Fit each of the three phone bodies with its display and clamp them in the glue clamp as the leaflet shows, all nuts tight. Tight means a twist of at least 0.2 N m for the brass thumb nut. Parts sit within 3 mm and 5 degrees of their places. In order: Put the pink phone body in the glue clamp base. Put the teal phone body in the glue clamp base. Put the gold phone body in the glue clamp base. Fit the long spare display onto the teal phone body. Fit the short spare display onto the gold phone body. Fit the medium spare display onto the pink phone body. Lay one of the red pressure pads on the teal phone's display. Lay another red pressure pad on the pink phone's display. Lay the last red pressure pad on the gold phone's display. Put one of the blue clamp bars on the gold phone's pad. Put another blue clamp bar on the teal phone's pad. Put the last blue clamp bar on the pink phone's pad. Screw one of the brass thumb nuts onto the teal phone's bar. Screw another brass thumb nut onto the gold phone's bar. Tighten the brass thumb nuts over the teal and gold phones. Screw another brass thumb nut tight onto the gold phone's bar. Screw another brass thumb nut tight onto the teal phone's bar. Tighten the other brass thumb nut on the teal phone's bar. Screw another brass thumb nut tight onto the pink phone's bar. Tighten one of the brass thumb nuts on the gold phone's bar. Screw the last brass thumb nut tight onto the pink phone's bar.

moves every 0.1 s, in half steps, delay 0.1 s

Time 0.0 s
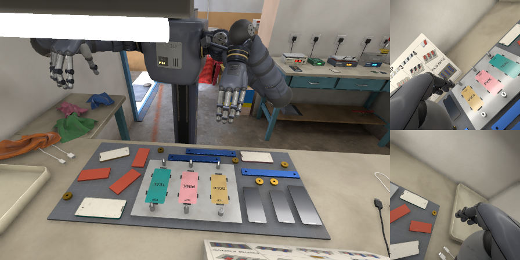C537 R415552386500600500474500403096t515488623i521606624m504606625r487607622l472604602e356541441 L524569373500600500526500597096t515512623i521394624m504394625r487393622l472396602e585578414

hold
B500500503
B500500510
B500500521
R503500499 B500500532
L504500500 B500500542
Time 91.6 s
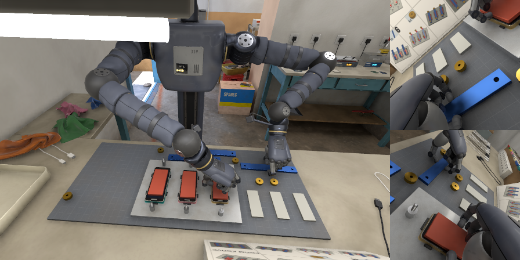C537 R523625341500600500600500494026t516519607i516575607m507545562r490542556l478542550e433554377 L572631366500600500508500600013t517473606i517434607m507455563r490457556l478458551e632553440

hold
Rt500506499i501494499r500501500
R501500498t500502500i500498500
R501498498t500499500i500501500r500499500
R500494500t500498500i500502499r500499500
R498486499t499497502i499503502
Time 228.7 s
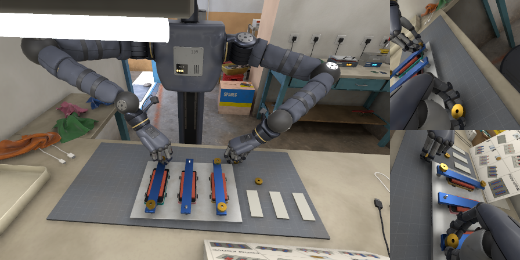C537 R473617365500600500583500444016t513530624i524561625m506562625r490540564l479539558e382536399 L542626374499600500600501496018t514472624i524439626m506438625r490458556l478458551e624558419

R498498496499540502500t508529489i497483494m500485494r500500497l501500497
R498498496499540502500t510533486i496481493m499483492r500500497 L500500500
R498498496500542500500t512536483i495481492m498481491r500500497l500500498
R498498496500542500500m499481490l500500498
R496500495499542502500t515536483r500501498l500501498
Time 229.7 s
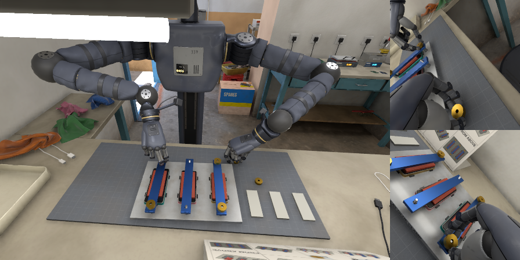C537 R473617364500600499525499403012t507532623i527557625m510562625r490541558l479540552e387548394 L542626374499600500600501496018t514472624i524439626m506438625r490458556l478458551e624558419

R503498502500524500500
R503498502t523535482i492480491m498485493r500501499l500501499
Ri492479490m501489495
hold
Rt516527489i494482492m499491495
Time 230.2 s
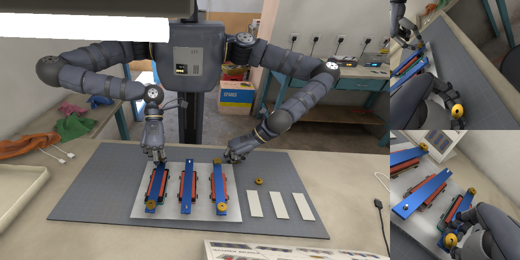C537 R472617364500600499508499400010t506534622i526560626m506558623r490542556l478542551e391550392 L542626374499600500600501496018t514472624i524439626m506438625r490458556l478458551e624558419

R510498504t505510497i505491497m499499499
R510496504502500501500t497500500i507498500m500504501
Rt497498499i504500499m500507502
R510492504t499497499i502501499m500506501
R505486503t501496500i502503500m500505501
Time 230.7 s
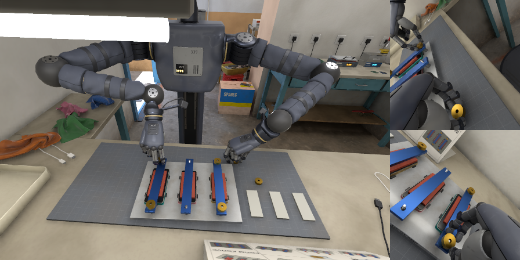C537 R472616364500600499506499400013t505532623i527561626m506558623r490542556l478542551e391550392 L542626374499600500600501496018t514471624i524439626m506438625r490458556l478458551e624558419

R503480502t506488502i500513500m500514502r500499504l500500503
R502486501t507489502i499511500m501513502l501498505
R499494502t507494501i497507500m501508501r500499507l501497504
Ri497501500r500499505l500498504
Rr500499505l500499504
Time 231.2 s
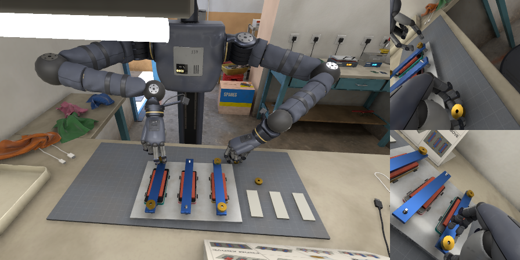C537 R473613365500600500507500400038t512520624i526573625m506573625r490541561l479540555e391548391 L542626374499600500600501496018t514471624i524439626m506438625r490458556l478458551e624558419

R499498497r500500502l500500503
R499490487500492500500t501500500i499500500r500500502 Lt502488498i498507498m500506498r499499500
R498482473500480500500
R499482450500464500500e479470515 Lt502488497
R497486427500450500500
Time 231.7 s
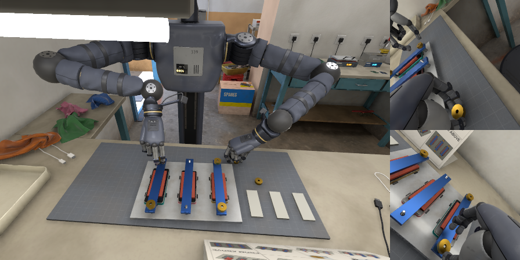C537 R473611362500600500514500401038t515520624i524573625m506573625r490540566l478539559e390546393 L542626374499600500600501496018t514472625i523439626m506438626r490457556l478458551e624558419

R496490412500440500500
R495492407501436498500
R496496412501442498500e513476491
R498500421498448499500e522478483
R498504425498452499500
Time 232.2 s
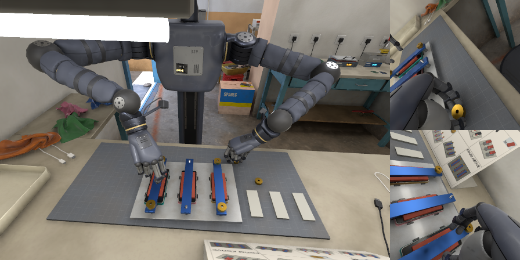C537 R472609340499600501560501420038t515520624i524573625m506573625r490540566l478539559e388539394 L542626374499600500600501496018t515472625i523439626m506439626r489457556l478458551e624557419

R497508427498454499500
R498512432498456499500
R499516450498464499500
R500516469498476499500
R501510487498488499500
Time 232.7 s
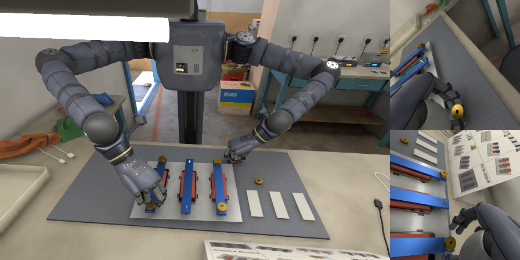C537 R472611322499600500587501450038t515520624i524573625m506573625r490540566l478539559e396545388 L542626374499600500600501496018t515472625i523439626m506439626r489457556l478458551e624557419

hold
hold
R500502500
R500510500
R500518500 Lt500487497i499506498
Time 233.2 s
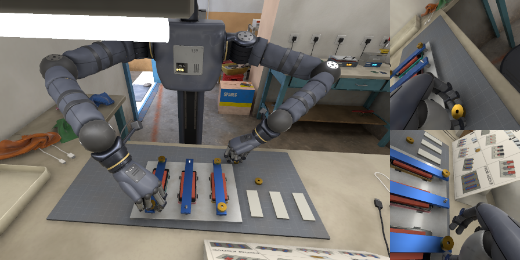C537 R472613321500600499589500455038t515520624i524573625m506573625r490540566l478539559e398548387 L542626374499600500600501496018t515472625i523439626m506439626r489457556l478458551e624557419

R500518500
R500514500
hold
hold
hold
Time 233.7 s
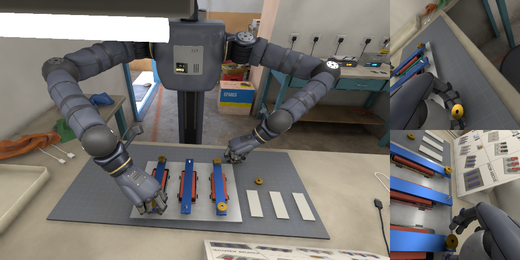C537 R472616321500600499589500455038t515520624i524573625m506573625r490540566l478539559e398550387 L542626374499600500600501496018t514472625i523439626m506439626r489457556l478458551e624557419

R500500500500502500500t500504500i500495500m500496500
R500502500500504500500 Lt501486496i499507498m500506497
R500502500500506500500i500495500m500495500
R500500500500506500500t500503500i500495500m500496500 Lt501485496
R500498500500506500500i500495500m500496500
R500498500500510500500t500503500i500495500m500496500e497486501
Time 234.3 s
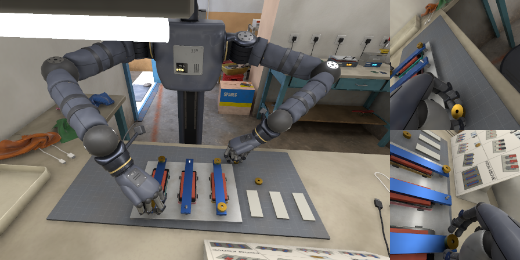C537 R472617321500600500587500451026t515525624i524566625m506567625r490540566l478539559e398550387 L542626374499600500600501496018t514472624i523439626m506438625r489457556l478458551e624557419

R499500502500522500500t500503500i500495500m500495500e499472497
R500500500500532500500t500503500i500495500m500495500
R500500500500538500500t500501500i500500499m500495500
R500500500500540500500t501506499i499496499m500498499r500500499
R500500500500540500500t503521494i498489497m499492496r500500497l501500498 Lt501488497i499506498m500506498
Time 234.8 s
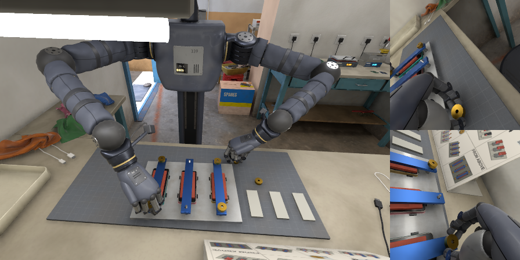C537 R472617320500600500572500431020t514527624i524562625m507562626r490540566l478539559e398543387 L542626374499600500600501496018t514472624i523439626m507438625r489457556l478458551e624557419

R502500501500540500500t505533487i497483494m499486492
R502500501500540500500t505526491i498487495m499489495r500500497l501501497
R502498501500540500500t508529489i497486494m499487494r500500497
R500498500500540500500t511532487i497484494m499485493r500500497l500500498
R500500500500540500500t512536484i497483493m499483491r500500497l500500498
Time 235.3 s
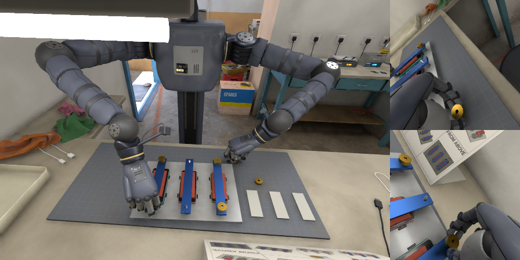C537 R472617321500600500543500410016t510529623i524559625m506562625r490540562l479540556e400539386 L542626374499600500600501496018t514472624i523439626m507438625r489457556l478458551e624557419

R500500500500540500500r500500497l500500498
R498500499500540500500t513536484l500501498e517498492
R500500500500540500500m502485493r500501497l500501498
R499498497500542500500
R499500497500542500500t511533484i494483492m501484492l500501498 Lt502488497
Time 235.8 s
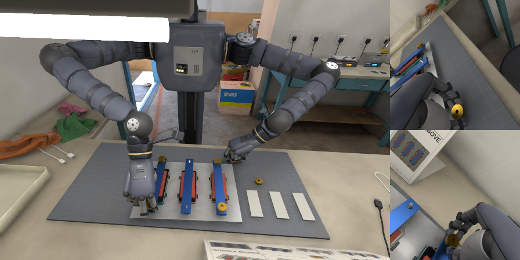C537 R472617321500600499508499400013t512531623i526558625m506561625r490541558l478541552e404540384 L542626374499600500600501496018t514472624i523439626m507438626r489457556l478458551e624557419

R500500500500540500500t511534484r500501499
R500500500502540501500e532500487
R500500500502538501500
R499500502500524500500t514534484r499502499
hold
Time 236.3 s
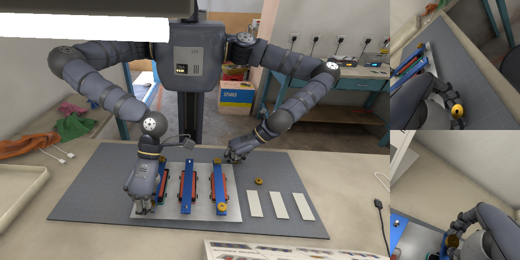C537 R472617320500600499474499403015t509531623i524559625m507562625r490542556l478542551e411541381 L542626374499600500600501496018t514472624i523439626m507438626r489457556l478458551e624557419

R497500501
R497500501502502501500t516534484m498482491
hold
hold
R496500500500500500500t510526490i498486494m501487494
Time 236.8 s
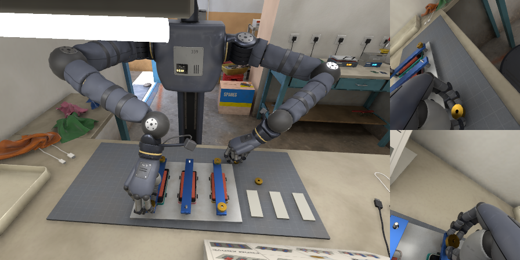C537 R472617321500600500473499404015t513531623i523560625m504561624r490543556l478542551e411541381 L542626374499600500600501496018t514472624i523439626m507438626r489457556l478458551e624557419

R496500500500494500500t503510497i500495498m501496498
R496500500500478500500t499499500i500501500m501501500
R496500500500456500500t499498500i499502500m500502500
R497500501502434501500t499497500i499503500m500503500e458492518 Lt503487497
R499500502502420501500t499497499i499504500m500504500
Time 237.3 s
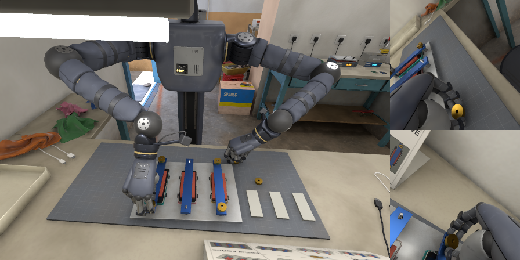C537 R472617320500600500495500400020t513528624i524562625m504563625r490543556l478542551e407541383 L542626374499600500600501496018t514472624i523440626m507438626r489457556l478458551e624557419

R499500502500418500500t500491500i500511500m501511500r500498504l500498504e465486518
R499502502501424498500t502493500i500510500m501508500l500499503e477478514
R502500501501430498500t502496501i501510500m501505501r500498507l501498506 Lm499506497
R501498498499438497500i500502500r500500504l501499504
R499500497498442499500m501500500r500500504l500500503 Lt501487497
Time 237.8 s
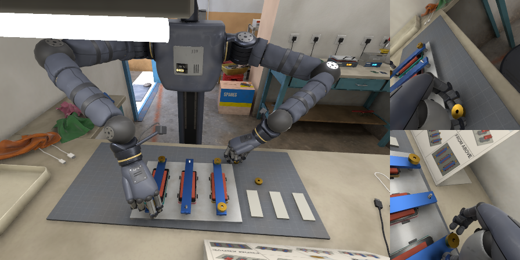C537 R472617321499600501560501420039t514520624i524575625m505573625r490541562l478539556e400537386 L542626374499600500600501496018t515472625i523439626m506438625r489457556l478458551e624557419

R498500499498450499500l500500502 Lm500506498
R500500500498470499500i500499500r500500502
hold
Rr500499501l501500501
Rr500499501
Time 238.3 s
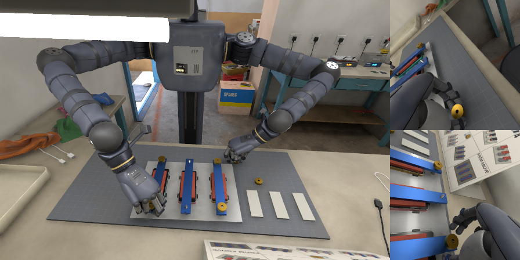C537 R472617321500600499580500440038t514520624i523573625m506573625r490541565l478539559e398543387 L542626374499600500600501496018t515472625i523439626m506438625r489457556l478458551e624557419

Rt501505500i500496500m500496500
R500500500500502500500
R500500500500504500500t500505500i500496500m500496500
R500498500500504500500t500504500i500496500m500496500
R502500501500506500500t500504500i500496500m500496500 Lt500487496
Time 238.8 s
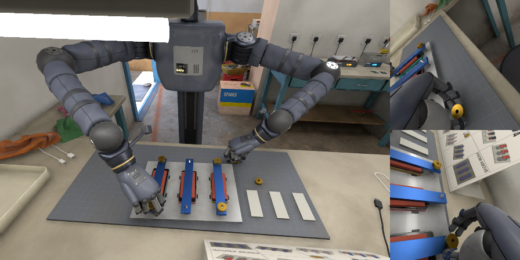C537 R472617320500600499579500438028t515525624i523569625m506568625r490540566l479539559e398543387 L542626374499600500600501496018t515472625i523439626m506438625r489457556l478458551e624557419

R502500501500508500500t500504500i500496500m500496500
R500500500500512500500t500505500i500496500m500496500
R500498500500524500500t500499500i500496500m500496500
R500498500500534500500i500496500m500500501
R500500500500538500500t501505499i500499500m500499500
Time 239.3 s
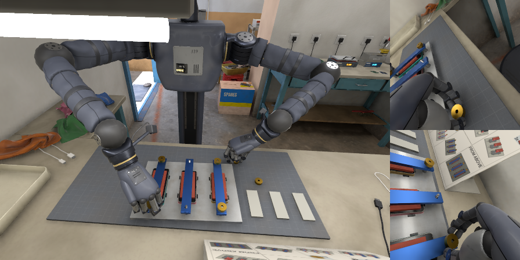C537 R472617321500600499569500428022t514526625i524563625m506564626r490540566l479539559e399540387 L542626374499600500600501496018t514472624i523439626m506438625r489457556l478458551e624557419

R500500500500540500500t503522494i499493497m499492496r500500498l500500499
R500500500500540500500t504534487i498486495m499485493r500500497l500500497
R501500498501540498500t504529489r500500497l501500497
R499500497501540498500t506531487i497485494m500486493r500500497
R499500497500540500500t509534484i497484493m500484492r500500497l501501498
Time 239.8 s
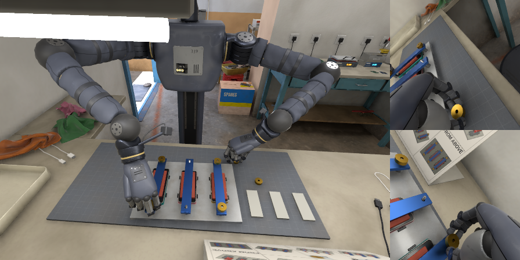C537 R472617321500600500539500408015t511531624i524561625m506562625r490540563l479539557e401536386 L542626374499600500600501496018t514471624i523439626m506438626r489457556l478458551e624557419

R499500497499540502500t511536483i496484493m499483492l500500498
R500500500500540500500r500500497l500500498e521502490
R500498500500542500500t513536483l500500498
R498498499500542500500t515535483i497484493r500501497l500501498
R498500499500540500500
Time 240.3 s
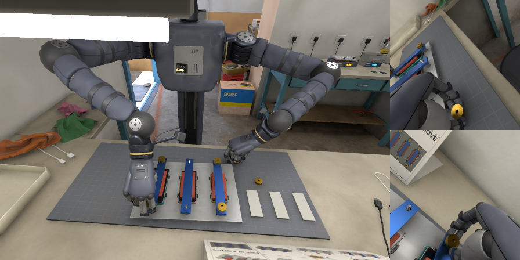C537 R472617321500600500504500400014t506532623i523560624m506563625r490540559l479540553e405537384 L542626374499600500600501496018t514471624i523439626m506438626r489457556l478458551e624557419

R497498501500540500500t518535483m500482491l500501498e529502488
R502498501500540500500t518535483i497482493m500485492r500501499
R503498499502540501500
R507498500500540500500t519534484i497480492m499489495r500501499l500501499
R513496499500534500500t518531485i498479491m500494498r500501499e535498489
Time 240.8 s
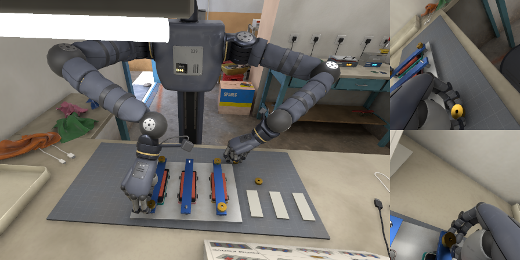C537 R470617321499600500468500405005t507537622i523563625m505552620r490541557l478541551e411539381 L542626374499600500600501496018t514471624i523439626m506438626r489457556l478458551e624557419

R513496499500520500500i497477490m500500501r500502499 L503502499500500500500
Rt511529486i497482493m500496498
R512498496501500498500
hold
Rt513521490i497483493l500500501 Lt501488497i500505499
